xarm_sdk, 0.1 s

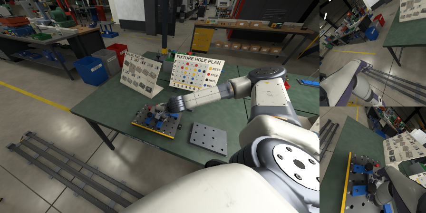R 481 -234 954, 0 0 -100, 99 17 0, 29, tips 15 23 125, 24 66 126, 7 69 126, -10 40 66, -22 39 60. L 412 464 1216, 0 0 -100, -100 0 0, 96, tips 15 12 123, 21 -106 124, 4 -106 125, -13 -107 122, -28 -104 102. Base. Head -28 47. Camera 121 -37 1492, 61 -32 -73, -47 -88 0
right.set_servo_cartesian([481.5, -234.1, 954.0, 180.0, -0.2, 99.6])
right.set_gripper_position(260)
right.move_thumb(14.9, 22.9, 124.6)
right.move_index(23.9, 66.2, 125.8)
right.move_middle(6.5, 68.5, 125.5)
right.move_ring(-9.8, 40.1, 65.8)
right.move_little(-21.6, 39.2, 59.6)
left.set_servo_cartesian([412.1, 463.9, 1215.9, 180.0, 0.0, -90.0])
left.set_gripper_position(850)
left.move_thumb(15.0, 12.0, 123.1)
left.move_index(21.1, -105.7, 124.2)
left.move_middle(4.0, -106.2, 125.3)
left.move_ring(-12.6, -106.9, 121.5)
left.move_little(-28.2, -104.4, 102.2)
base.move(0.0, 0.0, 0.0)
head.move(-27.8, 46.6)

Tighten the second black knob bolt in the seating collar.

right.set_servo_cartesian([481.4, -234.1, 953.8, 180.0, -0.2, 97.6])
right.set_gripper_position(103)
right.move_thumb(18.5, 57.1, 111.5)
right.move_index(21.9, 49.6, 119.8)
right.move_middle(5.5, 53.0, 118.5)
right.move_ring(-9.8, 40.1, 63.4)
right.move_little(-21.0, 39.2, 57.5)
left.set_servo_cartesian([412.3, 464.0, 1216.2, 180.0, 0.0, -90.0])
